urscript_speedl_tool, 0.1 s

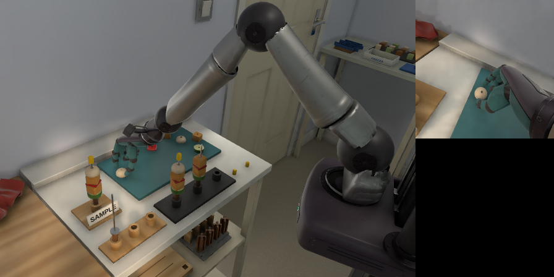R -196 674 832, -21 95 -22, -73 0 68, 24, tips 15 20 124, 15 74 126, 6 44 74, -10 41 66, -22 39 60. Camera 710, 5 55 83, 100 -9 0

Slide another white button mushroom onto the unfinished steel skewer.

speedl(in_tool([-0.005, 0.001, 0.015, 0.00, 0.00, 0.00]), a=5)
rq_move(209)
set_thumb([-0.006, 0.017, 0.000])
set_index([0.001, -0.029, 0.000])
set_middle([0.000, 0.000, 0.000])
set_ring([0.000, 0.000, 0.000])
set_little([0.000, 0.000, 0.000])
